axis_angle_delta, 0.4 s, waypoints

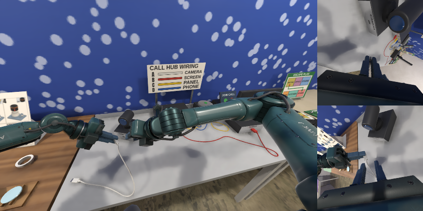R 416 24 182, 47 57 -67, 16 -80 -57, 26. L 467 110 131, 14 -71 -69, 32 -62 71, 8. Base. Camera 117 -18 504, 83 -17 -53, -20 -98 0

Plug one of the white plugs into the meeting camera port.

right position: 0.8 1.1 -1.3
left position: 0.2 -3.2 1.2; rotation: -0.51 -0.48 -0.71 13.0; gripper: 0.0
base: 0.0 0.0 0.0
